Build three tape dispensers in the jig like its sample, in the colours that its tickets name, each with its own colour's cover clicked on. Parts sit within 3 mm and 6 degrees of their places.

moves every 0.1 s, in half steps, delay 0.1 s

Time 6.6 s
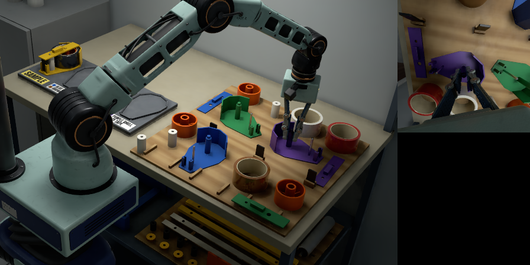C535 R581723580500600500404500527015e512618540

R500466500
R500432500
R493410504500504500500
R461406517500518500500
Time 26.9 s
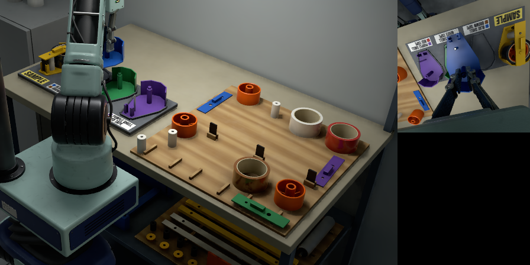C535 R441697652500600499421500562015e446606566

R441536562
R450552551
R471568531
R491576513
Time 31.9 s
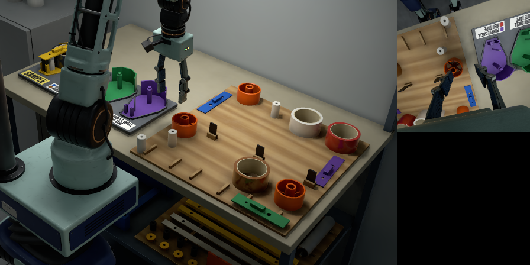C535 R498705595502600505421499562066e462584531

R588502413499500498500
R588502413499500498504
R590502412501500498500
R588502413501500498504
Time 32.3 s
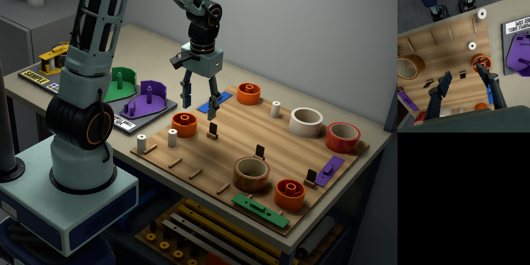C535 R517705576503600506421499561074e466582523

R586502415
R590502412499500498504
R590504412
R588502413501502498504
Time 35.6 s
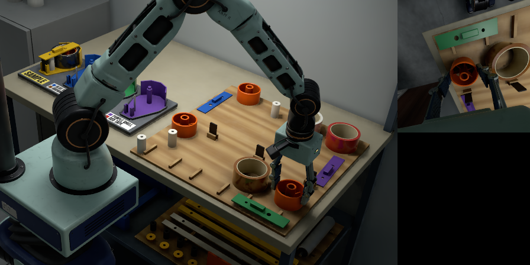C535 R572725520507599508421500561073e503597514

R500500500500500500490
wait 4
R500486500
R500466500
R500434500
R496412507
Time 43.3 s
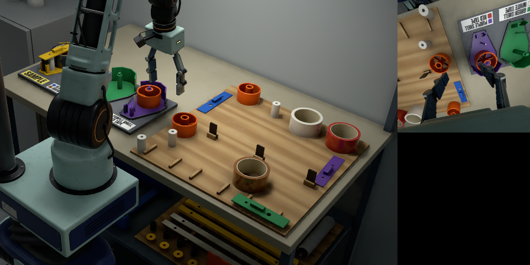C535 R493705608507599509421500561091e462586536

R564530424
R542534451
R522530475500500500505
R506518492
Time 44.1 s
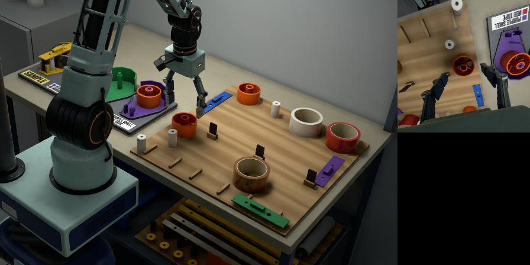C535 R505713593506599508421500561094e467585532

hold
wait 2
R500512500
R500526500
R502542499
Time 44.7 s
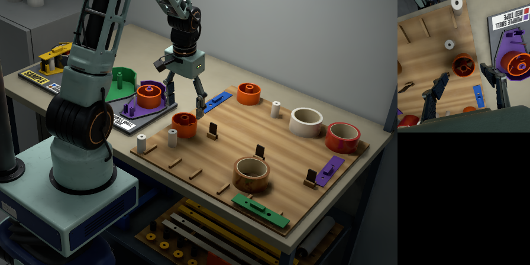C535 R505715593506599508421500561094e467586532

R500554500
R500546500
R500532500
R499514498
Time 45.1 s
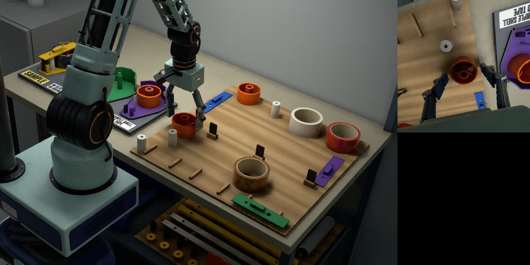C535 R506725593506600508421500561094e470589538

R500504500
hold
R500500500502500499460
R500500500502500499460
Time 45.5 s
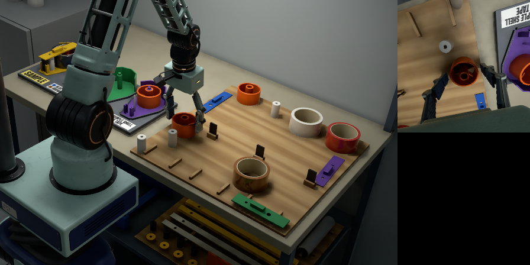C535 R506726593507599508421500561094e471590539

R500500500500500500460
R500500500500500500460
R500500500500500500460
R500500500500502500490
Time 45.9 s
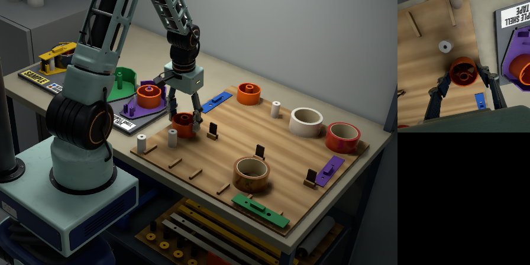C535 R505726593507599509421500561074e471590539

R500500500500500500490
R500500500500500500490
hold
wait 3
R500486500
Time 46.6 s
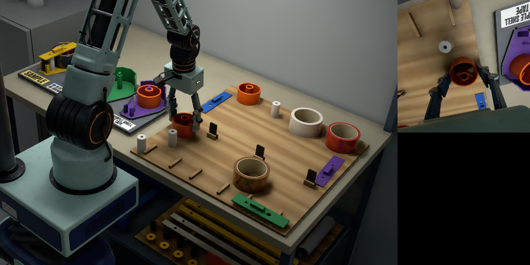C535 R505726593507599508421500562073e471590539

R500466500
R499434502
R493410506
R471408529
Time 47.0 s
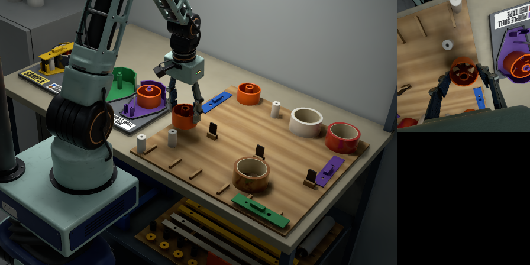C535 R505716594507599509421500562073e468587534

R445420555
R425448573
R414470585
R409486590
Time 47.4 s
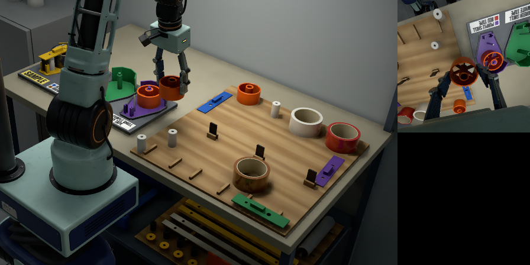C535 R493701606507599508421500562073e461584530

R407494591
R408498588
R412498585
R418502579
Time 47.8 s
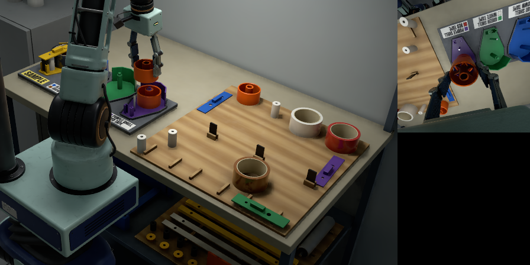C535 R473699626507599508421501562073e457588542

R423506574
R430518568
R438528561
R459532541
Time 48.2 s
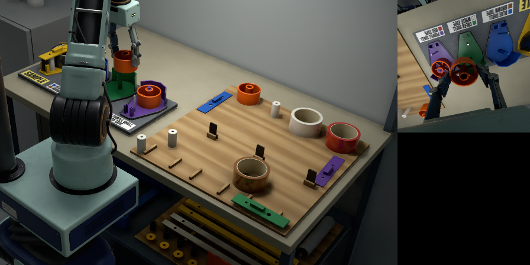C535 R457702641507599508421501562073e452596554

R481528520
R495516505
hold
hold
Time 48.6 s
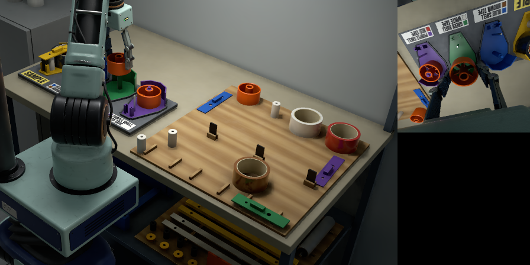C535 R453706646507599509421500562073e450601560

hold
hold
R500506500
R500512500e493502504
R500518500
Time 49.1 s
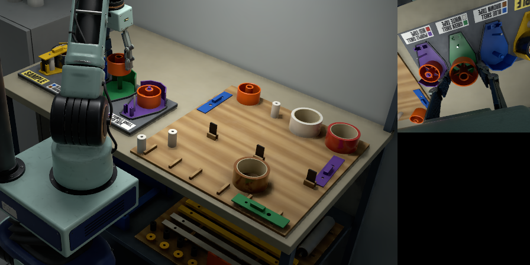C535 R453707646506599509421500562073e450601560

R500522500
R502530499
R502538499
R500548500
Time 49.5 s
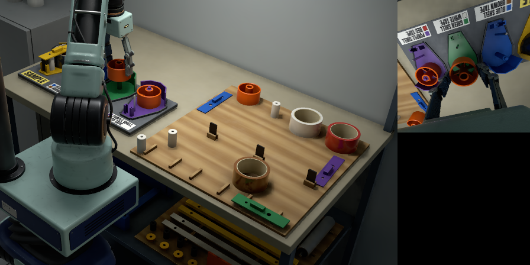C535 R453713646507599509421500562073e449602562

R500552500
R500540500
R500524500
R500510500
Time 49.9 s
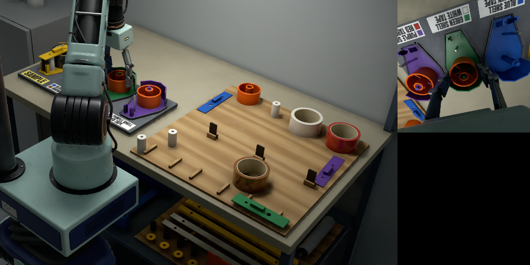C535 R453722646507599509421500562073e449606565

hold
hold
hold
R500502500500500500514
R500502500500500500511
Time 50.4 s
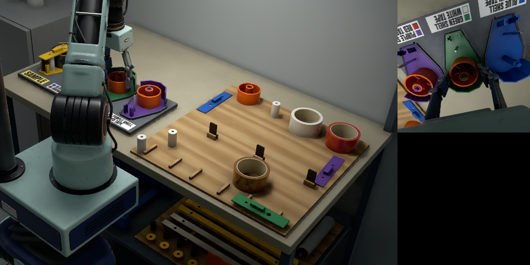C535 R453723646506599509421500562074e449606566

hold
hold
hold
hold
R500486500
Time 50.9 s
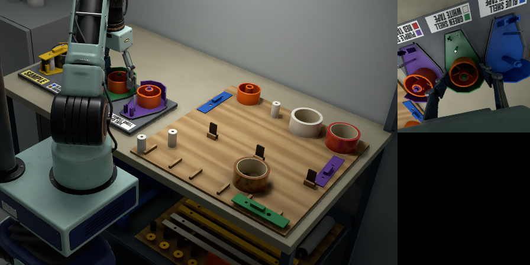C535 R453723646507599509421500562085e449607566

R500470500
R508444500
R523426500
R558430500502500499500
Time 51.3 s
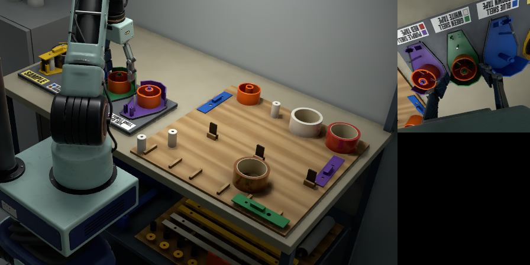C535 R454715646507599509421500562085e449604563

R591448499501500498505
R612470498501500498500
R618488498502500499503
R620498497502500499500
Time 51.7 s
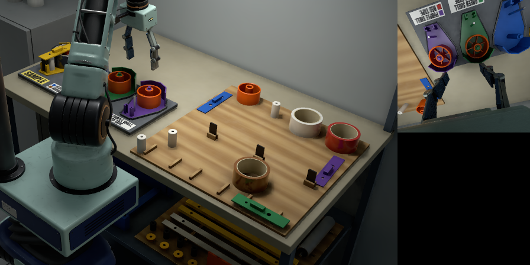C535 R474705645508599510421500561089e456600559

R620504497503500497500
R622504497
R620502497503500497503
R622504497503500497500
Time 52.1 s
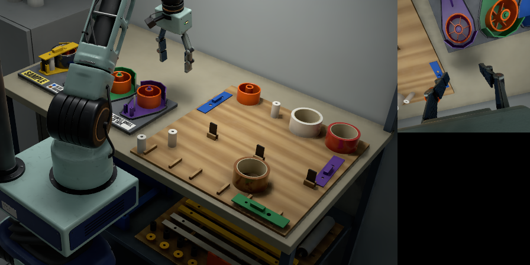C535 R501705644509599512421500561088e467602559

R618504498503500497503
R620504497503500497500
R622504497503502497500
R622508497503502497500
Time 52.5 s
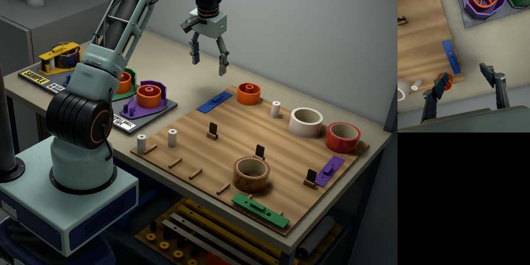C535 R527706643510598514421500561091e479608560

R618510498503500497500
R605518497503500497506
R587526498503500497503
R556528501
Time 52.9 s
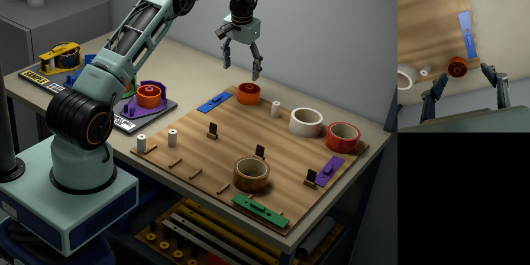C535 R551709642512598515421500562097e492619561

R527524501
R509514502
hold
hold
